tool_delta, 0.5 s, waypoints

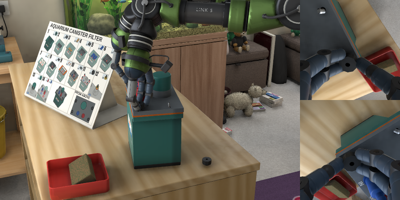R -62 465 1215, 9 99 -10, 95 -12 -30, 14, tips 0 -16 144, 12 16 145, -12 15 145. L -33 464 1038, 1 99 14, -41 13 -90, 15, tips 0 16 145, 12 -15 145, -12 -17 146. Base. Camera 672, -1 40 92, 100 2 0

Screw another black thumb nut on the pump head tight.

R499500496507485617486t500528484i500477490m500480492 L499498501506514617485t500473486i500518493m500522490 B500500500
